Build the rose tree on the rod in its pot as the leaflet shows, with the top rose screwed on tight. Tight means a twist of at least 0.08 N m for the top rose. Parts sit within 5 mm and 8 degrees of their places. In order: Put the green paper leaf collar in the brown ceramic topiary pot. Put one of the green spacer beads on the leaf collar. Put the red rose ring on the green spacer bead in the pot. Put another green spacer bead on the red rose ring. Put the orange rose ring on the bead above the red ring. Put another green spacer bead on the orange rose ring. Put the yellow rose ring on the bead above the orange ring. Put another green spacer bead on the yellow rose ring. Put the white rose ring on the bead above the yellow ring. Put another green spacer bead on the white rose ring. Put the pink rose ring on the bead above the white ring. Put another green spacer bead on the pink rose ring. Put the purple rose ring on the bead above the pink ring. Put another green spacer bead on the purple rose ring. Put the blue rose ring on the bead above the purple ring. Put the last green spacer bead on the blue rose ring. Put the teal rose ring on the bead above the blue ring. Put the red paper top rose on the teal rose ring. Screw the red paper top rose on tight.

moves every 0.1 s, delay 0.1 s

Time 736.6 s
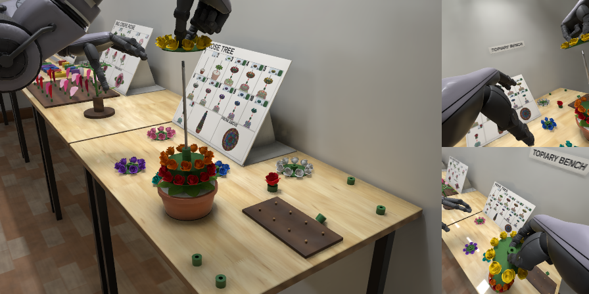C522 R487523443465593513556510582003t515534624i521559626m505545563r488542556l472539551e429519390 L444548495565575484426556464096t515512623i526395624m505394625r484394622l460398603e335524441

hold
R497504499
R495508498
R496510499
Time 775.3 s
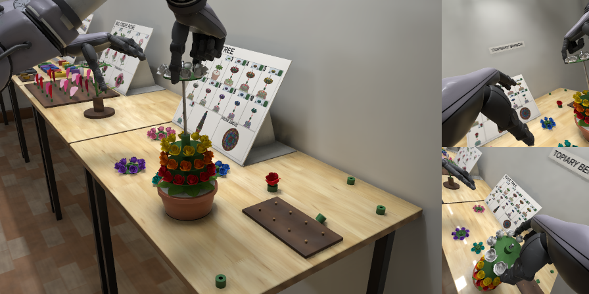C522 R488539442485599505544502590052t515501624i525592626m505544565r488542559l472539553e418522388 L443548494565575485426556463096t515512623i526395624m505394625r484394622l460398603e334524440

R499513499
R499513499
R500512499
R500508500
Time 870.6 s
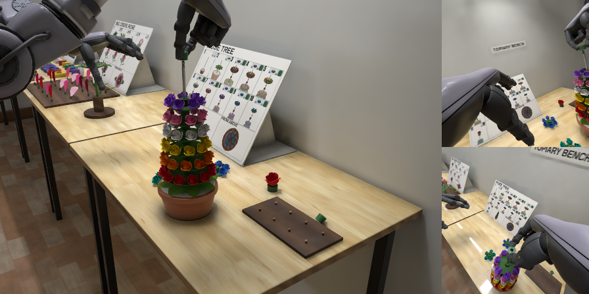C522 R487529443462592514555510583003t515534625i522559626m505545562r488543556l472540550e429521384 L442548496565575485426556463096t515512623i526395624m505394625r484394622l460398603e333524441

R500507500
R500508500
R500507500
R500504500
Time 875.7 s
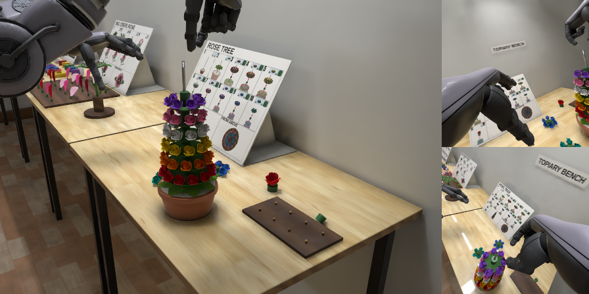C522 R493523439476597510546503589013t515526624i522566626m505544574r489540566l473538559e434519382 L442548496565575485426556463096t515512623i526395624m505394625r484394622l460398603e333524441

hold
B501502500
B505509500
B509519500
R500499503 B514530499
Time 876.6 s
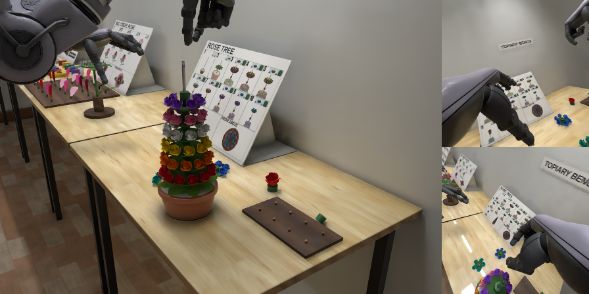C522 R488523465476596510547503588013t515526624i522566626m505544574r489540566l473538559e430519408 L437548522565575485426556463096t515512623i526395624m505394625r484394622l460398603e329524467

R500500501 B526558498
B526558498
B525555499
B523549499
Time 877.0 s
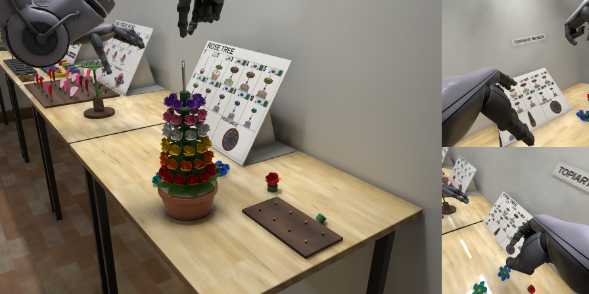C522 R484523492476596510547503588013t515526624i522566626m505544574r489540566l473538559e425519435 L433548549565575485426556463096t515512623i526395624m505394625r484394622l460398603e324524495

B520543499
B516534499
B511525499
B506513500
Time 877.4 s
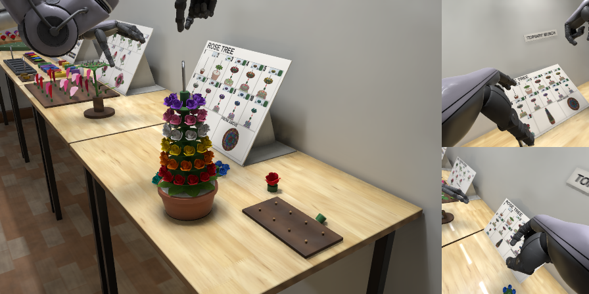C522 R481523508476596510547503588013t515526624i522566626m505544574r489540566l473538559e422519452 L431548565565575484426556463096t515512623i526395624m505394625r484394622l460398603e321525512

hold
hold
hold
hold
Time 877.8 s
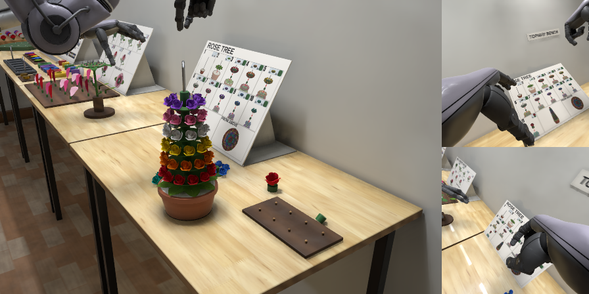C522 R481523510476597510547503588013t515526624i522566626m505544574r489540566l473538559e422519453 L431548567565575484426556463096t515512623i526395624m505394625r484394622l460398603e321525513

hold
hold
R503509496499507500500t500499500i500501500
R506519492498514499500t500496500i500505500
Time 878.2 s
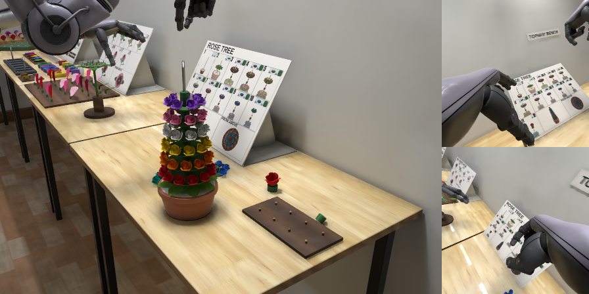C522 R482525509476597510551503586014t515526624i522566626m505544574r489540566l473538559e420520453 L431548567565575484426556463096t515512623i526395624m505394625r484394622l460398603e321524513

R506524490498516499500t501492500i501508500
R506524491498516499500t500490500i501510500
R505524491498516498500t500489500i501511500
R504524492498517498500t500489500i501511500
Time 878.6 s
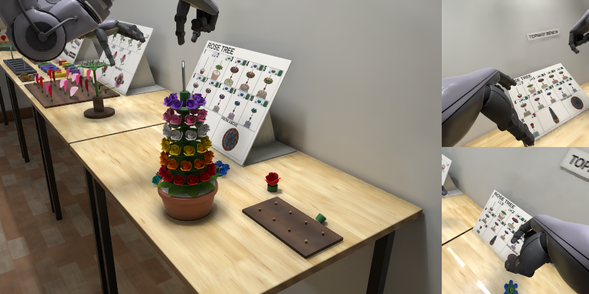C522 R485535505480597513570505571029t515516624i523577626m505544574r489540566l473538559e412523451 L431548567565575484426556463096t515512623i526395624m505394625r484394622l460398603e321524513

R504524492498517499500t500489500i501511500
R504523492498516499500t500492500
R505523492497516498500t500495500
R505524492497516498500
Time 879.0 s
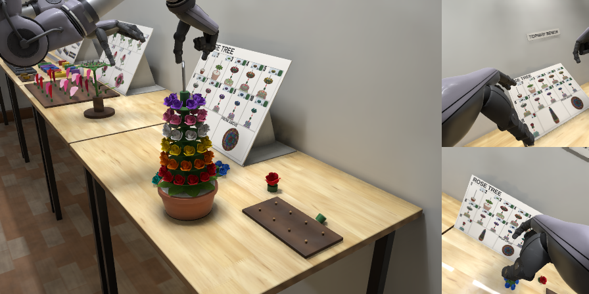C522 R487546502485598514586506551046t515505624i524588626m505544574r489540566l473538559e404524451 L430548567565575484426556463096t515512623i526395624m505394625r484394622l460398603e321524513

R504525492498516499500i500501500
R504525491498517499500
R505524491498517498500
R506524491498516498500
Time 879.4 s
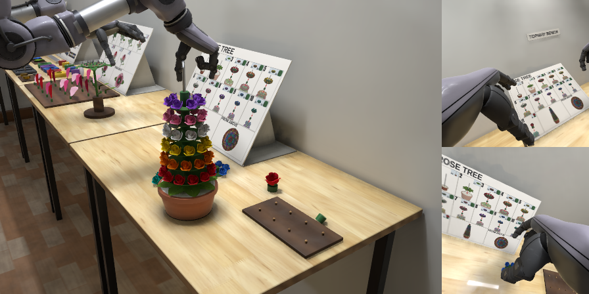C522 R489555498490598514595506530047t515504624i524588626m505544574r489540566l473538559e398525452 L430548567565575484426556463096t515512623i526395624m505394625r484394622l460398603e321524513

R507525491498516499500
R507525492497516499500
R506524492497516499500
R505523492498516498500
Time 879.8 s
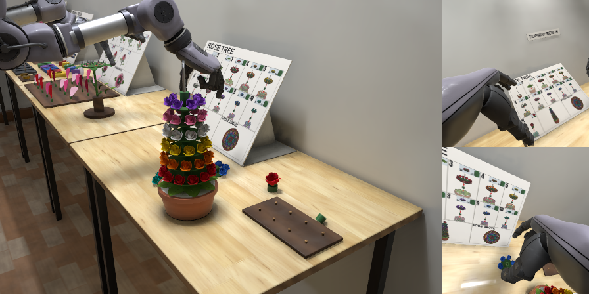C522 R492566494494599513600505506047t515504624i524588626m505544574r489540566l473538559e397525453 L430548567565575484426556463096t515512623i526395624m505394625r484394622l460398603e321524513

R505523491498516498500
R506524491498516499500
R507524491498517499500
R507523491498517498500
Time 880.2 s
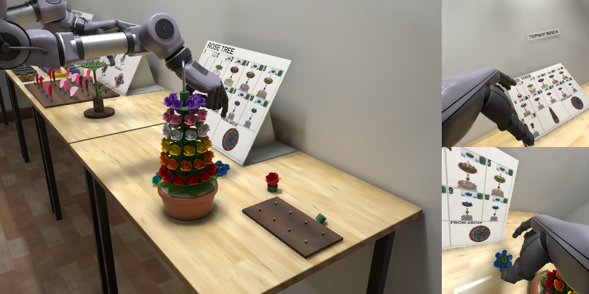C522 R495577490499599511598503481047t515504624i524588626m505544574r489540566l473538559e398525454 L430548567565575484426556463096t515512623i526395624m505394625r484394622l460398603e321524513

R506524491498515499500
R506525490498514499500
R508528490498508499500
R508534490499503500500
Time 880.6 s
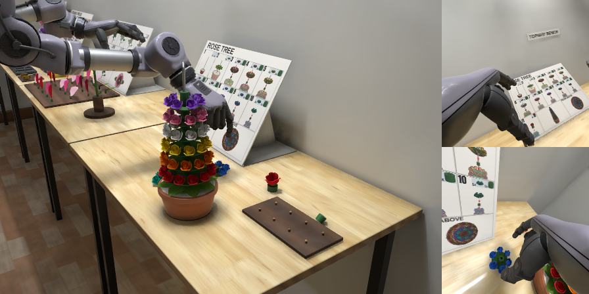C522 R498590486503600507591501460047t515504624i524588626m505544574r489540566l473538559e403524455 L430548567565575484426556463096t515512623i526395624m505394625r484394622l460398603e321524513

R505533493
R501528496
R499516499
R500505500
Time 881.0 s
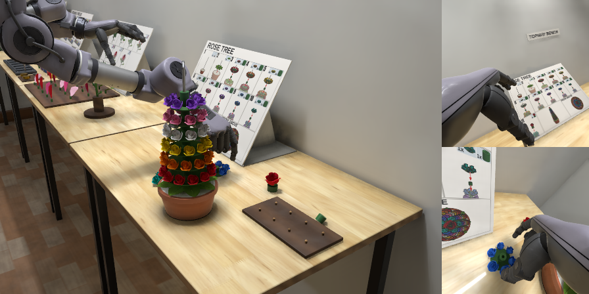C522 R499601484502600507591501459047t515504624i524588626m505544574r489540566l473538559e408523455 L430548567565575484426556463096t515512623i526395624m505394625r484394622l460398603e321524513

hold
R500500500
hold
hold
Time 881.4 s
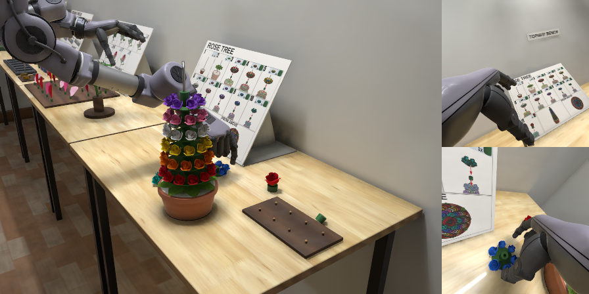C522 R499601484503600507591501459047t515504624i524588626m505544574r489540566l473538559e408523455 L430548567565575484426556463096t515512623i526395624m505394625r484394622l460398603e321524513

hold
R500500499
hold
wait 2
R499504503
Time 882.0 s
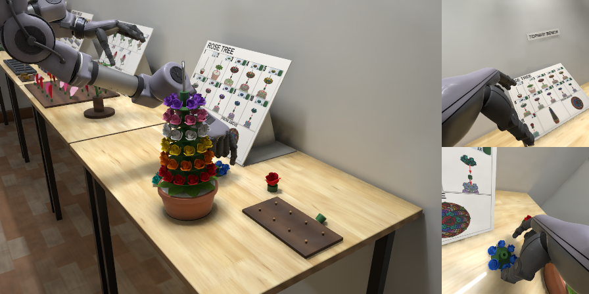C522 R499601483503600507591501459047t515504624i524588626m505544574r489540566l473538559e408523455 L430548567565575484426556463096t515512623i526395624m505394625r484394622l460398603e321525513

R497508505
R497508504
R499508502
R500508501
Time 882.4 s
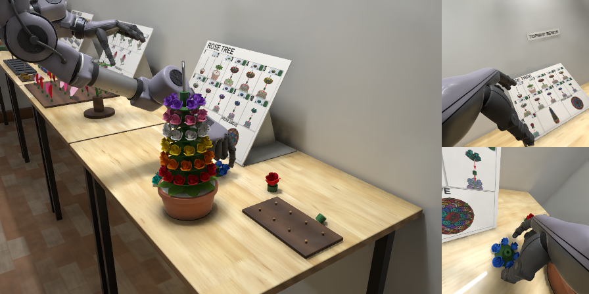C522 R498605485503600507591501459047t515504624i524588626m505544574r489540566l473538559e410522457 L430548567565575484426556463096t515512623i526395624m505394625r484394622l460398603e321524513

R500508501
R500509501
R500508500
R500504499
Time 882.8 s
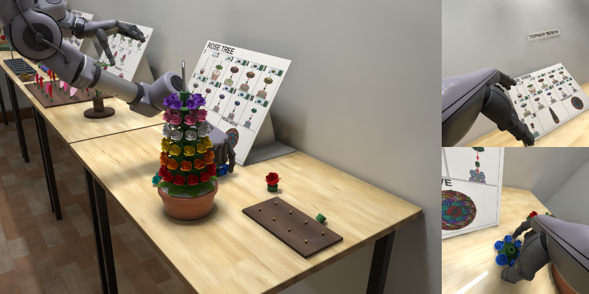C522 R499608485503600507591501459047t515504624i524588626m505544574r489540566l473538559e412521458 L430548567565575484426556463096t515512623i526395624m505394625r484394622l460398603e321524513

R500502499
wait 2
R500500500t500503500i500498500
Rt500504500i499496500
R501499501t500504500
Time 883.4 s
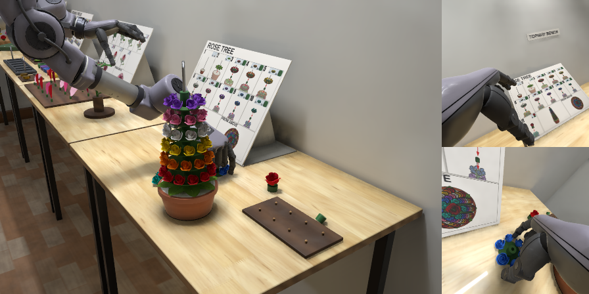C522 R499609485503600507591501459044t515506624i524587626m505544574r489540566l473538559e412521458 L430548567565575484426556463096t515512623i526395624m505394625r484394622l460398603e321524513

Rt500504500i499496500
R500500500t500504500i499496500
Ri499496500
Rt500503500i500496500
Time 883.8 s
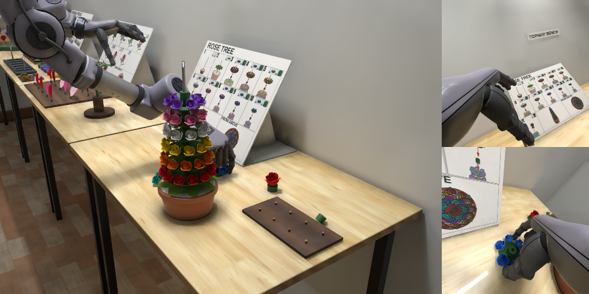C522 R499609485503600507591501459037t515511624i524581626m505544574r489540566l473538559e412521458 L430548567565575484426556463096t515512623i526395624m505394625r484394622l460398603e321525513

Rt500503500i499495500
Rt501500500i500499500
Rt501505500i500495499m500500499r500501499l500500499
Rt501508500i500493499m500500497r500500497l500500497
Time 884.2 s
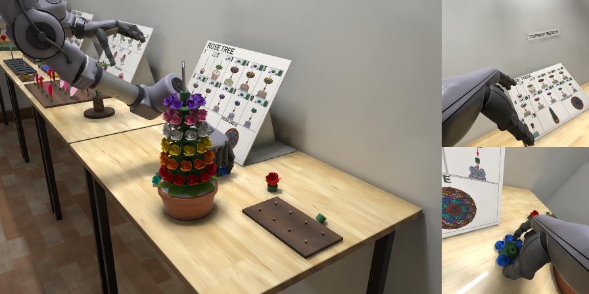C522 R499609485503600507591501459035t515511624i523579626m505544574r489540566l473538558e412521458 L430548567565575484426556463096t515512623i526395624m505394625r484394622l460398603e321524513

Rt500508500
Rt500509499i500492499m500500497r500500497
Rt500509499i499491499m500500497r500500497l500500498
Rm500500497r500500497l500500498
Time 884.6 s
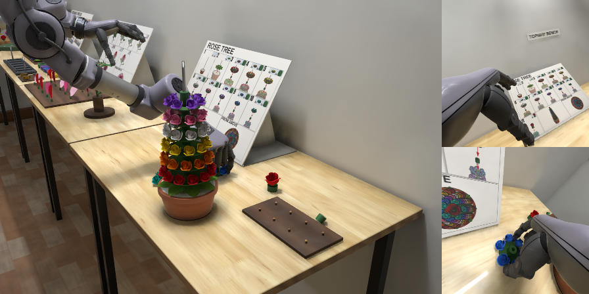C522 R499609485503600507591501459033t514513624i523578625m505544570r489540562l473538556e412521458 L430548567565575484426556463096t515512623i526395624m505394625r484394622l460398603e321524513

R500498501m500500497r500500497l500500498
R500495501m500500497r500501497l500501498
R499490500
R499485500m500500497r500501498l500501498
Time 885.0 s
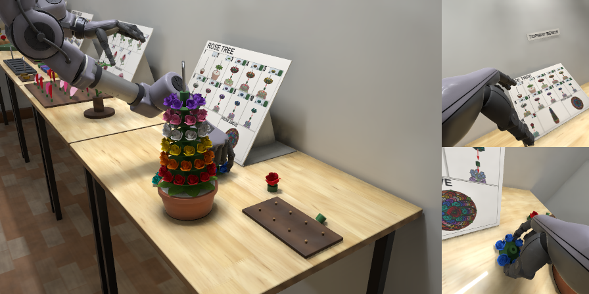C522 R499606485503600507591501459033t514513624i523578625m505544566r488541558l473539553e410522457 L430548567565575484426556463096t515512623i526395624m505394625r484394622l460398603e321525513

R498480502
R497474505
R495467508500499500500t502508499m500501498r500501498l500501499
R494464508500497500500
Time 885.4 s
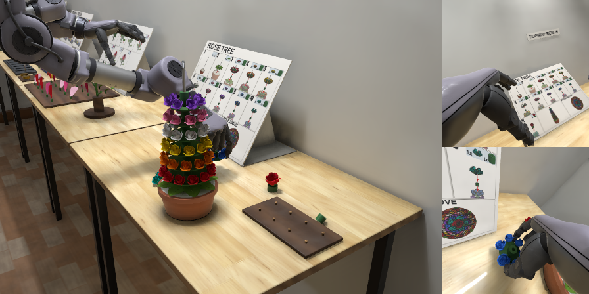C522 R497595487503600508591501460033t514513624i523578625m505544564r488542557l472539552e404523456 L430548567565575484426556463096t515512623i526395624m505394625r484394622l460398603e321525513

R496469507500492500500
R497477506500486500500
R496479506500483500500
R495480506500482500500
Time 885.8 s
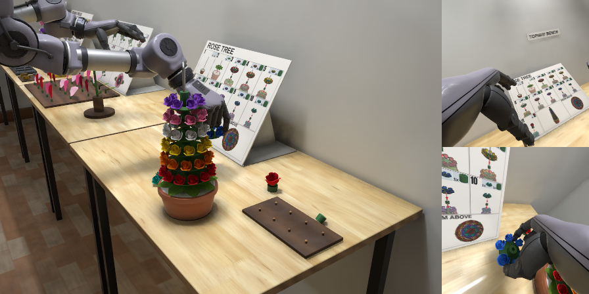C522 R495582491501600508598500480033t515513624i523578625m505545563r488542556l472540551e398525455 L430548567565575484426556463096t515512623i526395624m505394625r484394622l460398603e321525513

R495480506500482500500
R495480506500482500500
R495479506500483501500
R495479506500483501500
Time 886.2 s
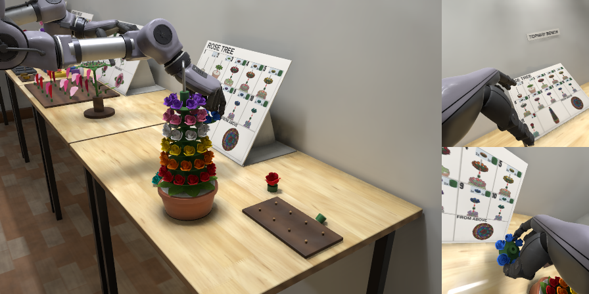C522 R492573493499600508600501507033t515513624i523578625m505545563r488542556l472540551e395525453 L430548567565575484426556463096t515512623i526395624m505394625r484394622l460398603e321525513

R495480506500482500500
R495481506501482500500
R495480506501483501500
R496480506500483501500
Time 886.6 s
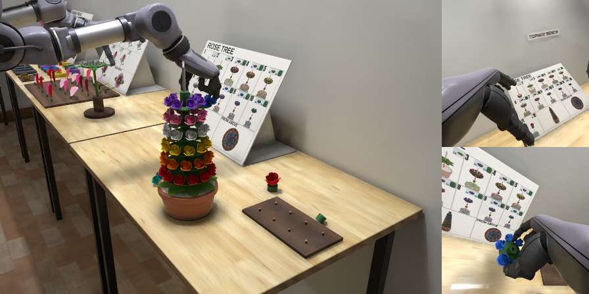C522 R490564496497600508594501533033t515513624i523578625m505545563r488542556l472540551e396525450 L430548567565575484426556463096t515512623i526395624m505394625r484394622l460398603e321525513

R497480506500483500500
R496479506500482500500
R495480507500483501500
R495479508501483501500
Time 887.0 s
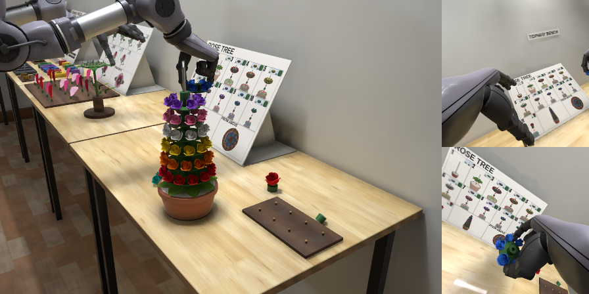C522 R488555499495600506582501557033t515513624i523578625m505545563r488542556l472540551e399525449 L430548567565575484426556463096t515512623i526395624m505394625r484394622l460398603e321525513

R492476510501483501500
R489473512500483500500
R488472513500483500500
R487472513500482501500
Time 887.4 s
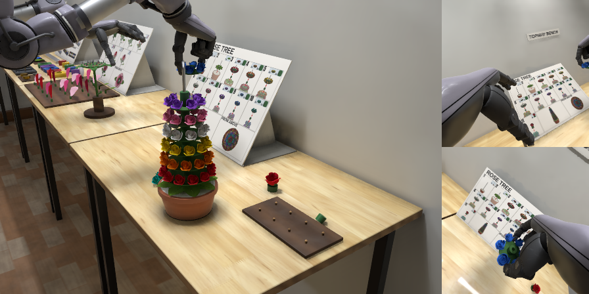C522 R484545503494600505567500575033t515514624i523578625m505545563r488542556l472540551e403524452 L430548567565575484426556463096t515512623i526395624m505394625r484394622l460398603e321524513

R487472512500482501500
R487474512500483501500
R487474513500483501500
R488473513501483501500
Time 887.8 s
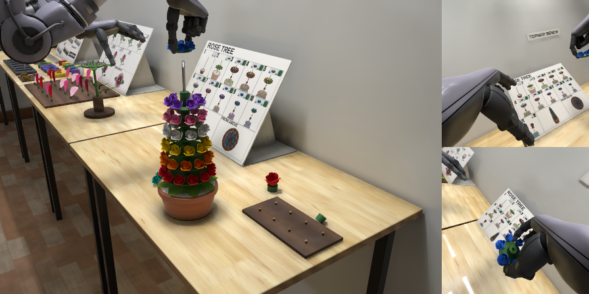C522 R477531509492600503541500591033t515514624i523578625m505545563r488542556l472540551e407522458 L430548567565575484426556463096t515512623i526395624m505394625r484394622l460398603e321524513

R488474513501482501500
R488477512500484501500
R493486508500491501500
R498495503500497501500
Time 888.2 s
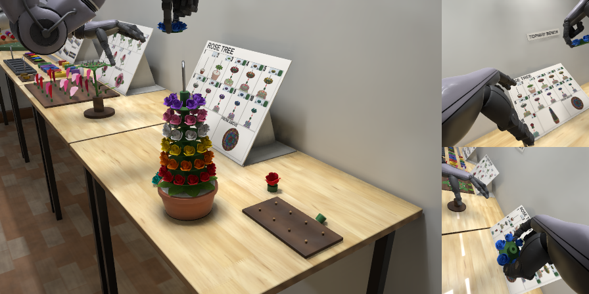C522 R473523513492600502523500597033t515514624i523578625m505545563r488542556l472540551e412519464 L430548567565575484426556463096t515512623i526395624m505394625r484394622l460398603e321524513

hold
hold
B500499500
B497494500
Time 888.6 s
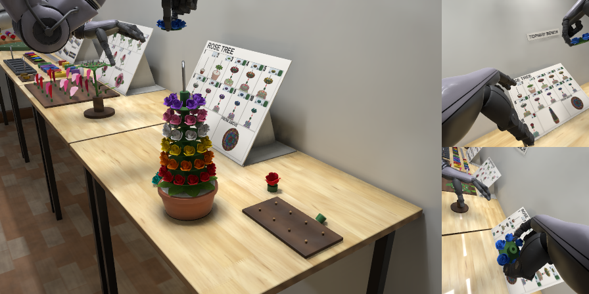C522 R473523513491600502523500597033t515514624i523578625m505545563r488542556l472540551e412519464 L430548567565575484426556463096t515512623i526395624m505394625r484394622l460398603e321524513

B493485501
B488473501
B484463502
B480455502
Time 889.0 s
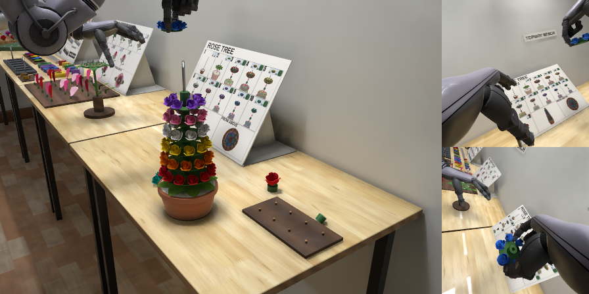C522 R475523502491600502523500597033t515514624i523578625m505545563r488542556l472540551e415519453 L432548556565575485426556463096t515512623i526395624m505394625r484394622l460398603e323525501

B478450502
B476445503
B474442503
B474442503
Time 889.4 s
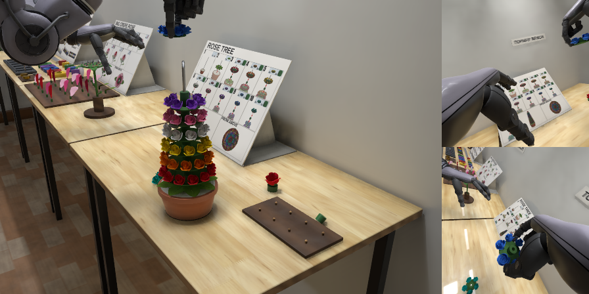C522 R480523477491600502522500598033t515514624i523578625m505545563r488542556l472540551e419519428 L436548531565575485426556462096t515512623i526395624m505394625r484394622l460398603e328525475

B475445503
Rt500508500r500501500 B477448503
B480454502
B483462502
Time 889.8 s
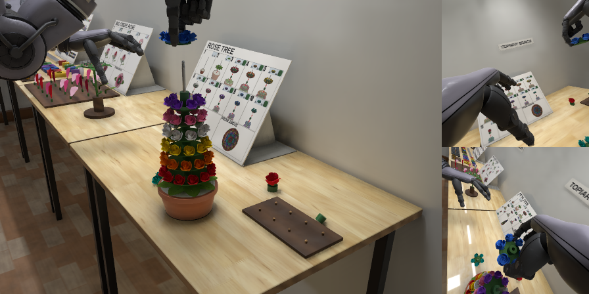C522 R484523453491600501521501598033t514513624i523577625m505545563r488543555l472540551e424519403 L440548506565575485427556462096t515512623i526395624m505394625r484394622l460398603e332524450

B487471501
B491480501
B496491500
hold
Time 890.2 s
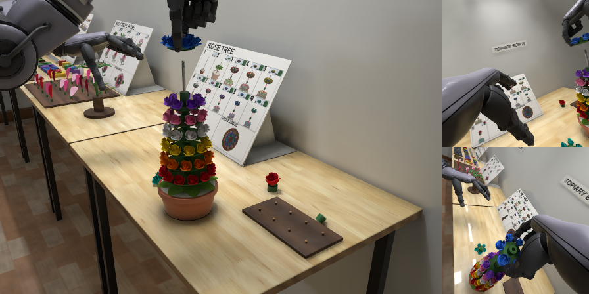C522 R486523443491600501521500598033t514514624i523577625m505545563r488543556l472540551e426519393 L442548496565575486427556461096t515512623i526395624m505394625r484394622l460398603e334524440

hold
hold
hold
hold
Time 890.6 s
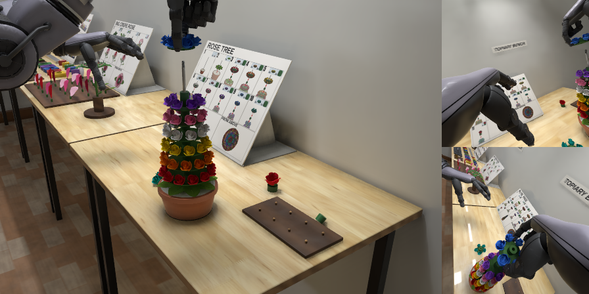C522 R486523444491600502521500598033t514514624i523577625m505545563r488543556l472540551e426519394 L442548497565575486427556462096t515512623i526395624m505394625r484394622l460398603e334524440

hold
R500503499499500500500
R501506498497500499500
R501507499497500499500
R501506500498500499500
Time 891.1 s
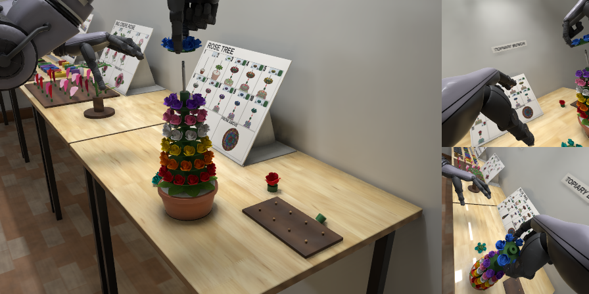C522 R486525443492600499521503598033t514514624i523577625m505545563r488543556l472540551e425519394 L442548496565575486427556462096t515512623i526395624m505394625r484394622l460398603e334524440

R501506499
R500506499
Rt502508499
hold
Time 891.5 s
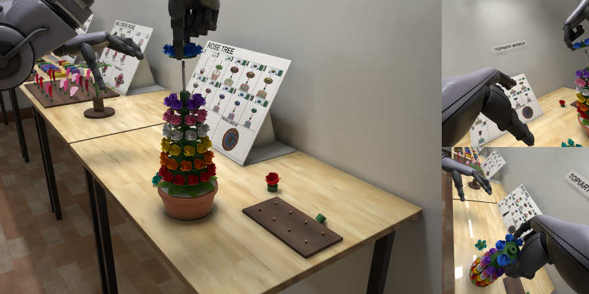C522 R486528443492600498521504598033t514514624i523577625m505545563r488543556l472540551e424520394 L442548496565575486427556462096t515512623i526395624m505394625r484394622l460398603e334524440

hold
hold
hold
R500500501
hold
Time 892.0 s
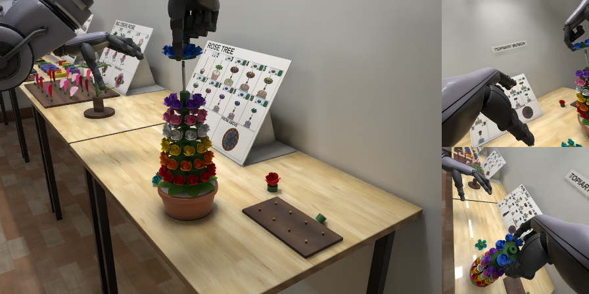C522 R486528443492600498521504598033t515514624i523578625m505545563r488543556l472540551e424520394 L442548496565575486427556462096t515512623i526395624m505394625r484394622l460398603e334524440

hold
hold
R501500501
hold
R500501500
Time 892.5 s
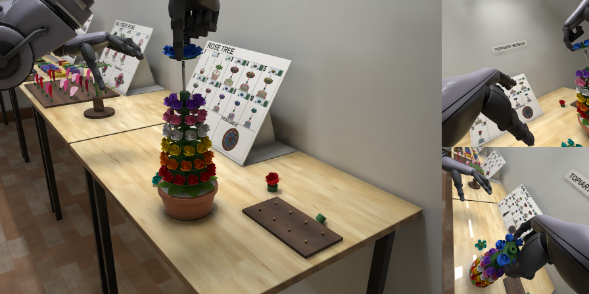C522 R487528443492600498521504598033t515514624i523578625m505545563r488543556l472540551e425520394 L442548496565575486427556462096t515512623i526395624m505394625r484394622l460398603e334524440

R500503500
R500504500
R500505499
R500506499
